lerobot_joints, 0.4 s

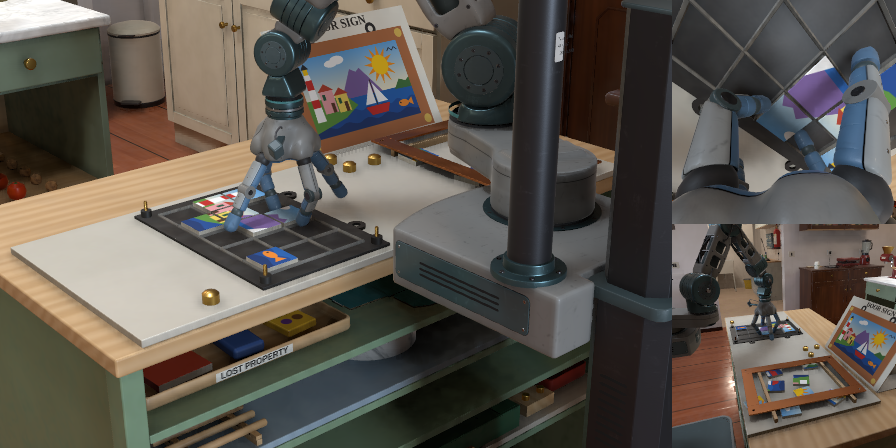R joints 19 -49 25 125 0 30 30, 494 103 834, 0 0 -100, 100 -1 0, 52, tips 0 -36 157, 109 0 150, 0 35 157, -109 0 150. Torso joints 591. Base. Camera -838 1086 1493, 72 -58 -38, -64 -77 -2
{"j1.pos": 19.0, "j2.pos": -48.7, "j3.pos": 25.0, "j4.pos": 124.9, "j5.pos": 0.1, "j6.pos": 30.0, "j7.pos": 30.0, "grip.pos": 33, "thumb_x.pos": 0.0, "thumb_y.pos": -36.3, "thumb_z.pos": 156.7, "index_x.pos": 109.4, "index_y.pos": 0.0, "index_z.pos": 149.9, "middle_x.pos": 0.0, "middle_y.pos": 35.0, "middle_z.pos": 156.9, "ring_x.pos": -109.2, "ring_y.pos": 0.0, "ring_z.pos": 150.0, "t1.pos": 590.8, "forward.pos": 0.0, "left.pos": 0.0, "turn_left.pos": 0.0}

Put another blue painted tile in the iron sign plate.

{"j1.pos": 19.0, "j2.pos": -48.7, "j3.pos": 25.2, "j4.pos": 124.9, "j5.pos": 0.1, "j6.pos": 29.8, "j7.pos": 30.0, "grip.pos": 49, "thumb_x.pos": 0.0, "thumb_y.pos": -49.7, "thumb_z.pos": 157.4, "index_x.pos": 120.7, "index_y.pos": 0.0, "index_z.pos": 140.4, "middle_x.pos": 0.0, "middle_y.pos": 49.6, "middle_z.pos": 157.7, "ring_x.pos": -120.6, "ring_y.pos": 0.0, "ring_z.pos": 140.4, "t1.pos": 590.7, "forward.pos": 0.0, "left.pos": 0.0, "turn_left.pos": 0.0}
